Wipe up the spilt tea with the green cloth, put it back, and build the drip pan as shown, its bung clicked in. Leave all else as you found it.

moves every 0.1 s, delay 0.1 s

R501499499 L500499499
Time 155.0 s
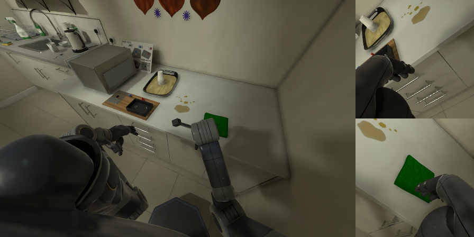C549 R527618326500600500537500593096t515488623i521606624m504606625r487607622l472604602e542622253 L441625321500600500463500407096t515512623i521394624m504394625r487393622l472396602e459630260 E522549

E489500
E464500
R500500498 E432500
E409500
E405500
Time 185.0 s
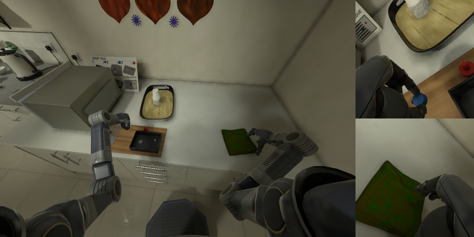C549 R603640329500600500500500600096t515488623i521604625m504606625r487607622l472604602e555629264 L421650363500600500489500401008t515470624i515438626m507455563r490459557l478459552e435622269 E494549

L536503466
L530509472
L520518481
L510522490
L504520496
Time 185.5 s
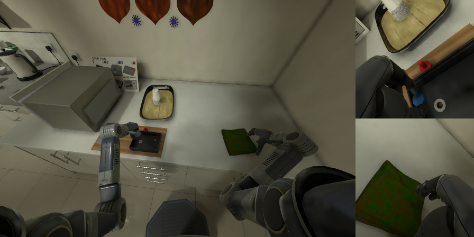C549 R603640330500600500500500600096t515488623i521604625m504606625r487607622l472604602e555629264 L436656350500600500489500401008t515470624i515438626m507455563r490458556l478458551e442628253 E494549

L501513498
hold
hold
hold
L500501498t502480494i503520493r500499500
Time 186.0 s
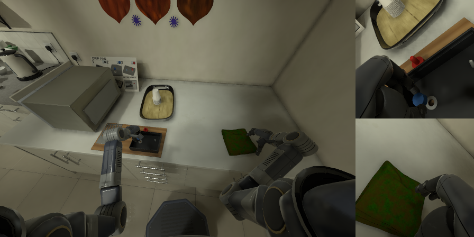C549 R603640330500600500500500600096t515488623i521604625m504606625r487607622l472604602e555629264 L437660349500600500489500401008t515470624i515438626m507455563r490458556l478458551e443629250 E494549

L502502498t503476491i505524490
L504503497t503475491i505525490
L503503498
L500504499t508477492i495524489
L499505499t510476491i504524490
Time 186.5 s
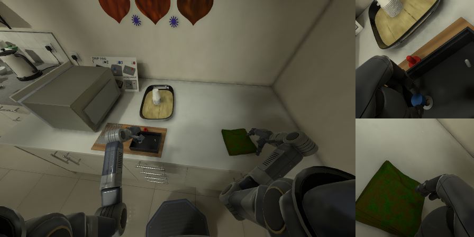C549 R603640330500600500500500600096t515488623i521604625m504606625r487607622l472604602e555629264 L438662349500600500489500401007t511469624i515439626m507455563r490457556l478458551e443629249 E494549

L499505499
L500504499
L500504499t508477491i496525488
L500505499t510478492i494526488
L500505499
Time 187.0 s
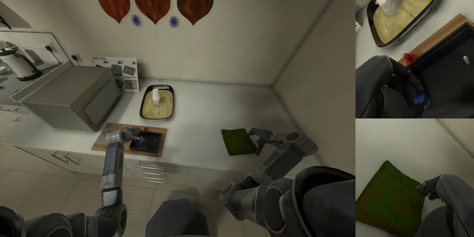C549 R603640330500600500500500600096t515488623i521604625m504606625r487607622l472604602e555629264 L438664349500600500489500401005t512467623i521439626m507455563r490457556l478458551e444629248 E494549

L500506498t511476491i501525490
L500507498i503523491
L500509499
L500511498t504475491i501524490
L501512498
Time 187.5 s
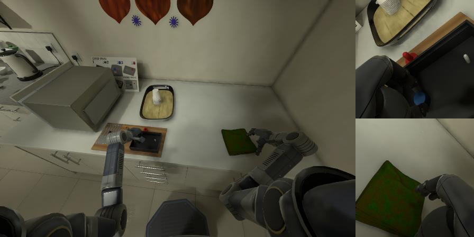C549 R603640330500600500500500600096t515488623i521604625m504606625r487607622l472604602e555629265 L438666349500600501489501401007t518469624i520439626m507455563r490457556l478458551e444629249 E494549

L501511498t505475491i500525489
L502511498t500475491i499524489
L501511498
hold
hold
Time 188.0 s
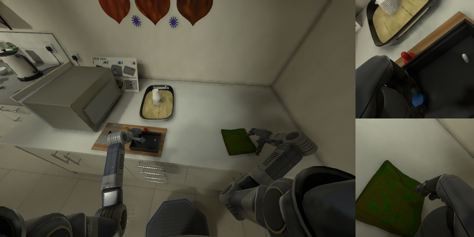C549 R603640330500600500500500600096t515488623i521604625m504606625r487607622l472604602e555629265 L438667350500600501489501401008t515470624i518440625m507455563r490457556l478458551e443629249 E494549

L500505497
L500500497
L500496498
L500493498
hold
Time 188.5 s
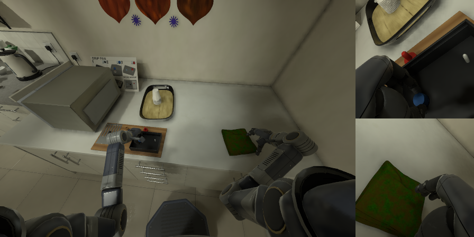C549 R603640330500600500500500600096t515488623i521604625m504606625r487607622l472604602e555628264 L438666348500600499489499401008t515470624i519440625m507455563r490457556l478458551e444629248 E494549

hold
hold
hold
L500501499t502481494i501519493
L500502499t501493498i500506498
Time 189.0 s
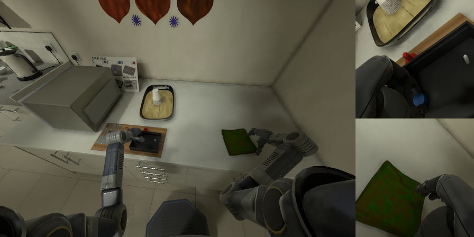C549 R603640329500600500500500600096t515488623i521604625m504606625r487607622l472604602e555629264 L438665348500600500489500401008t515470624i519440625m507455563r490457556l478458551e444629248 E494549

L500502499t500501500i500499500
L500499499t500502500i500498500
L500492499t500503500i500497500
L500485500t500504500i500497500
L501477503t500509500i499490500m500501505r500502504l501502502
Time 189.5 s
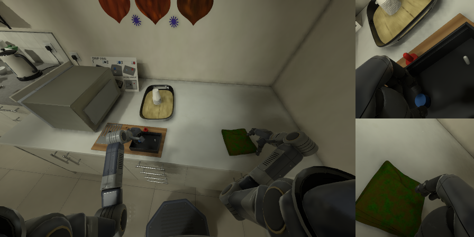C549 R603640329500600500500500600096t515488623i521604625m504606625r487607622l472604602e555629264 L438664349500600500489500401012t515473624i519436626m507455563r490457556l478458551e444629248 E494549

L502472509t500507500i498491500m500502507r500501504l500501503
L505478523i497493500m500502508r500502507l501502506
L508487536m500500506l500501503
L509494539m500499504r500500504
L507496535r500500502l501501503
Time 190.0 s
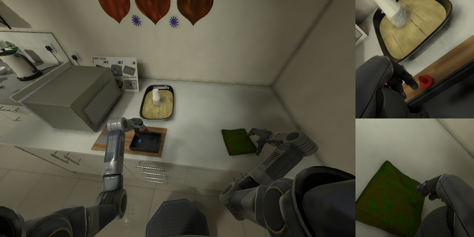C549 R603640330500600500500500600096t515488623i521604625m504606625r487607622l472604602e555629264 L441653361500600500489500401024t515480624i516427626m507457572r490460563l478460556e441626260 E494549

L506497526r500500502l501501503
L504498517m500500501
L502499509r500500501l500500502
Lr500500501
hold
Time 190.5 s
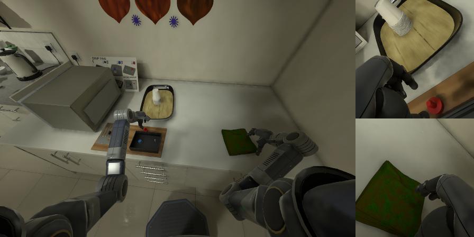C549 R603640329500600500500500600096t515488623i521604625m504606625r487607622l472604602e555629264 L443653372500600500489500401024t515481624i516427626m507456574r490459565l479461559e440621271 E494549

hold
hold
hold
L499500499
hold
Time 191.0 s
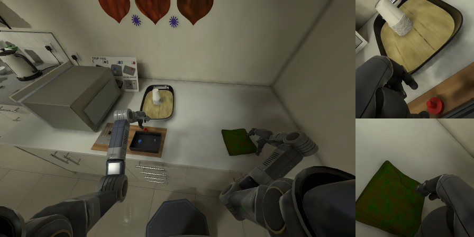C549 R603640329500600500500500600096t515488623i521604625m504606625r487607622l472604602e555629264 L443653372500600500489500401024t515481624i516427626m507456574r490459566l479461560e441621271 E494549

hold
hold
L499508498t500495500i500507499
L499516498
L500519498t500495500
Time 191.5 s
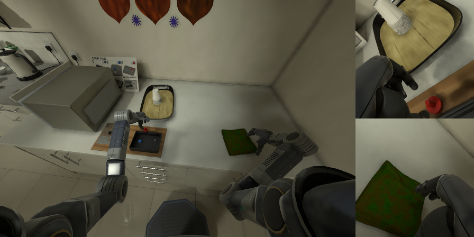C549 R603640329500600500500500600096t515488623i521604625m504606625r487607622l472604602e555629264 L443655371500600500489500401021t515478624i516430626m507456574r490459566l479461560e441622271 E494549

L500517498501500500500t500496500
L500515498t500498500i500502500
L500510498t501491498i501509498m500500498r500500498l500499498
L500506498t501484495i502518495m500500497r500500497l501500497
Lt502481494i503520493m500500497l501500497
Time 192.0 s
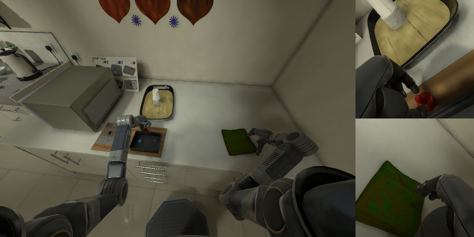C549 R603640329500600500500500600096t515488623i521604625m504606625r487607622l472604602e555629264 L443663371500600500489500401007t516469623i516438624m507456573r490459565l478461559e441623269 E494549

Lt499506502i498492502m499500502r500500502l500500501
Lt499509503i498489503m499500502r500500502l500500502
Lt499510503i498488503r500500502
Lt499506501i499495501m500500501
Lt500494500i500506500
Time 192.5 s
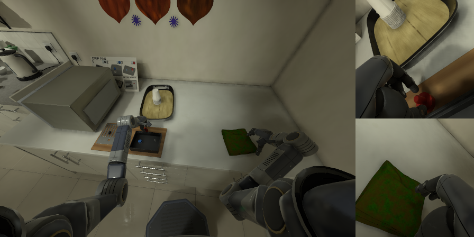C549 R603640329500600500500500600096t515488623i521604625m504606625r487607622l472604602e555629264 L443663371500600501489501401012t515471625i515432626m506456574r490460566l479461559e441623268 E494549

hold
Li501507500
Lt500495500i501507500
Lt500495500i501507500
Lt500499499i500503499
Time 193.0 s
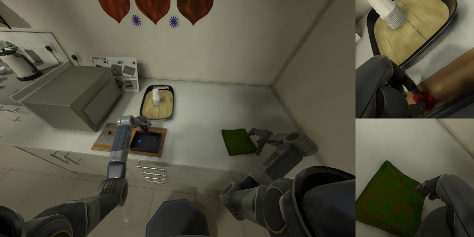C549 R603640329500600500500500600096t515488623i521604625m504606625r487607622l472604602e555629264 L443663371500600500489500401002t515465625i516440626m506456574r490460566l479461559e441623268 E494549

Lt501494497i501507497m500500499r500500499
Lt501488495i502511495m500500497r500500497l500500498
Lt501486495i502513495l501500497
Li502512496m500500497r500500497
Lm500500497r500500497l501499497
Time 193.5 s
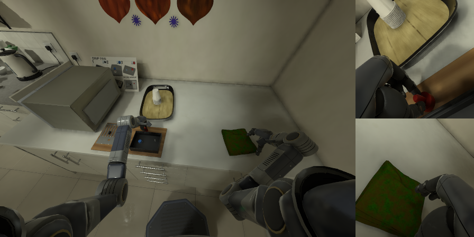C549 R603640329500600500500500600096t515488623i521604625m504606625r487607622l472604602e555629264 L443663371500600500489500401000t515465624i516442625m506456572r490460563l479461557e441623268 E494549

Lm500500497
Lm500500497r500500497l500500498
Lm500500497r500500497l500500498
hold
L499492499m500500497r500499497l500499498
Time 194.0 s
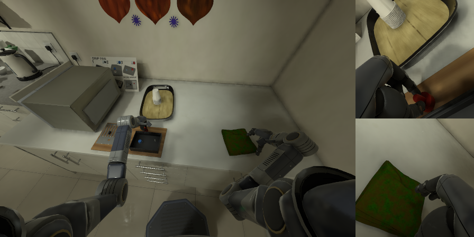C549 R603640329500600500500500600096t515488623i521604625m504606625r487607622l472604602e555629264 L443663371500600500489500401000t515464624i516442626m506456567r490460559l479460554e441623268 E494549

L499481499
L503470495t502488496m500500497
L509462488r499499499l500499499
L518467478
L527483467m500499499r500498499l500499499
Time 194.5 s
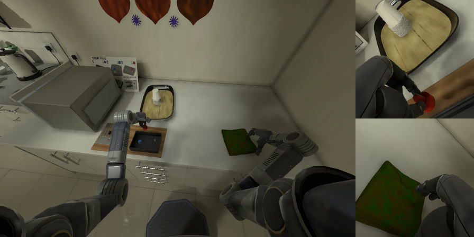C549 R603640329500600500500500600096t515488623i521604625m504606625r487607622l472604602e555629264 L446650368500600501489501401000t515464624i516442626m506456564r490459557l478459552e441623268 E494549

L531496464499500500500
L527502467
L519507477
L510513487
L503512495
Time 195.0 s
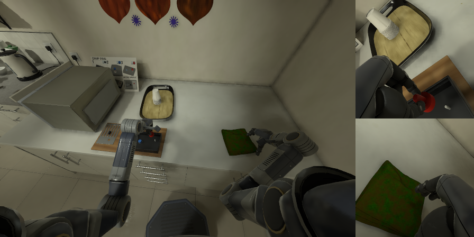C549 R603640330500600500500500600096t515488623i521604625m504606625r487607622l472604602e555629264 L459649353500600501489501401001t515464624i516442626m506455563r490457556l478458551e445627257 E494549

L500506498
hold
hold
hold
L501500498
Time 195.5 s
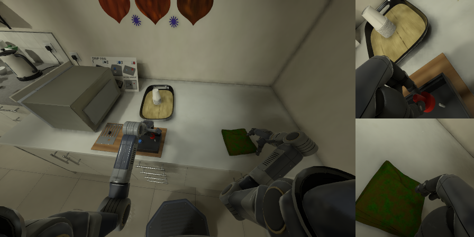C549 R603640330500600500500500600096t515488623i521604625m504606625r487607622l472604602e555629264 L459652352500600500489500401001t515464624i516442626m506455563r490457556l478458551e445628254 E494549

L503501497501500500500
L504501495502500500500
L504501495502500500500
L504502495502500500500
L503502496
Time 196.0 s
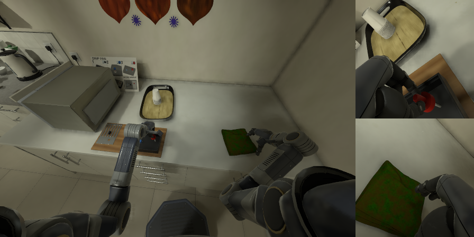C549 R603640329500600500500500600096t515488623i521604625m504606625r487607622l472604602e555629264 L461653351500600502489502401001t515464624i516442626m506455563r490457556l478458551e445629252 E494549

L503503496501500500500
L502504497501500500500
L501505498
L500505498
L500505499
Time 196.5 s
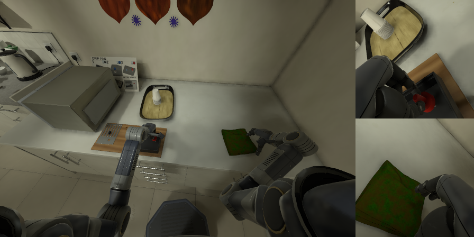C549 R603640330500600500500500600096t515488623i521604625m504606625r487607622l472604602e555629264 L463655350500600504489504401001t515464624i516442626m506455563r490457556l478458551e446629249 E494549

L500505499
L500505499
L499505499
L499505499
L499505499
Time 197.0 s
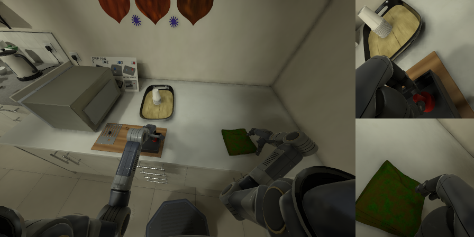C549 R603640330500600500500500600096t515488623i521604625m504606625r487607622l472604602e555629264 L463658350500600504489504401001t515464624i516442626m506455563r490457556l478458551e446629248 E494549

L500505499
L500505499
L500506499
L499505498
L499502499
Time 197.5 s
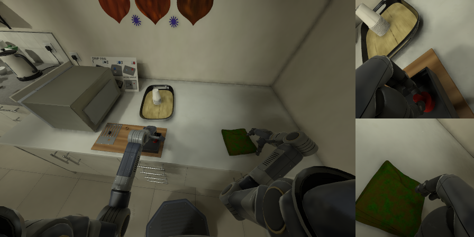C549 R603640330500600500500500600096t515488623i521604625m504606625r487607622l472604602e555629264 L463661350500600504489504401001t515464624i516442626m506455563r490457556l478458551e446629247 E494549

L499500499
hold
hold
Lt501491498i501510497
Lt500497499i500503499
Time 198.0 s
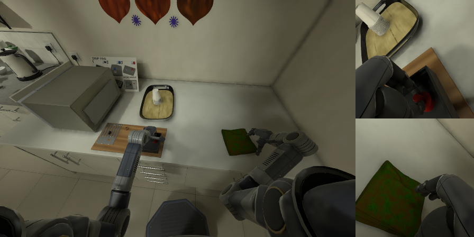C549 R603640329500600500500500600096t515488623i521604625m504606625r487607622l472604602e555629264 L463662350500600504489504401001t515464624i516442626m506455563r490457556l478458551e446629247 E494549

Lt500501500i500499500
Lt500502500i500498500
Lt500503500i500497500
Lt500504500i499496500
Lt500512500i499488500m500502503r500502504l500502504
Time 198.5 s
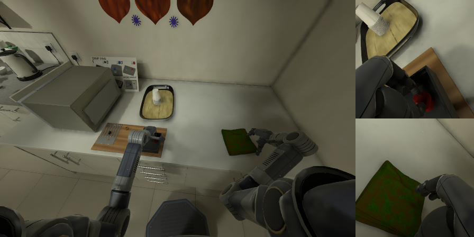C549 R603640330500600500500500600096t515488623i521604625m504606625r487607622l472604602e555629264 L463662349500600504489504401006t515467624i516439626m506455563r490457556l478458551e446629247 E494549

Lt500512500i499488499m500501503r500501504l500501503
Lm500501507r500502507l501502506
Li500496500m500500506
Lm500500506r499500504l500500503
Lm500500504r500500502l500500502
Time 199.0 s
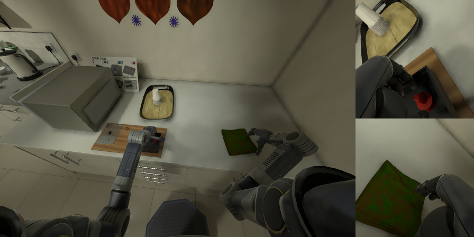C549 R603640330500600500500500600096t515488623i521604625m504606625r487607622l472604602e555629264 L463662350500600504489504401023t515479624i515426625m506456570r490459563l479461557e446629247 E494549

Lr500500502l500500502
Lm500500502
L500498499
L500492499r500501501
L498485500
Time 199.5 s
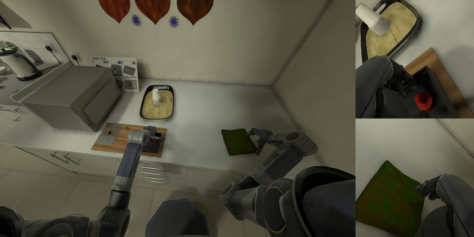C549 R603640330500600500500500600096t515488623i521604625m504606625r487607622l472604602e555629264 L463661349500600504489504401024t515480624i515426626m506457574r490459565l478461559e446629247 E494549

L492478501
L482475502
L468483505
L455494508
L450501510499500500500
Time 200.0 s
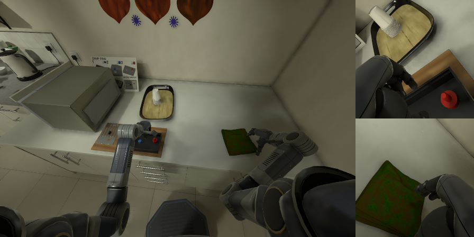C549 R603640330500600500500500600096t515488623i521604625m504606625r487607622l472604602e555629264 L452651352500600504489504401024t515480624i515426626m506456574r490460566l478461559e445629251 E494549

L449502510499499500500
L449502509
L449501509
L450501509499500500500
L450501509499499500500
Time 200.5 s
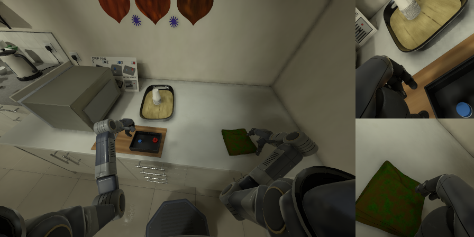C549 R603640329500600500500500600096t515488623i521604625m504606625r487607622l472604602e555629264 L425653357500600503490503401024t515480624i515426626m506456574r490460566l478461559e440626259 E494549

L450501510
L449501510
L450501509499500500500
L451501509
L455502508500499501500
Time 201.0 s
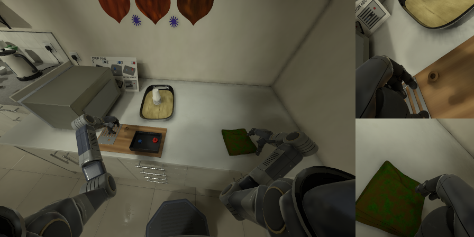C549 R603640329500600500500500600096t515488623i521604625m504606625r487607622l472604602e555629264 L397654363501600500490500400024t515480624i515426626m506456574r490460566l478461559e430620270 E494549

L461504507
L471506505
L482507503500500500500
L491505500
hold
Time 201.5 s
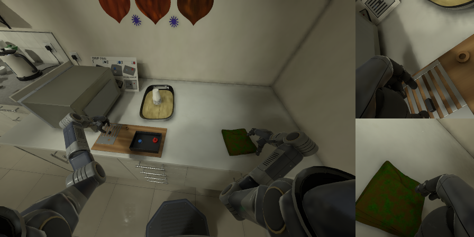C549 R603640329500600500500500600096t515488623i521604625m504606625r487607622l472604602e555629264 L381657366501600500491500400024t515480624i515426626m506456574r490460566l478461559e420612277 E494549

hold
hold
hold
hold
L501499500
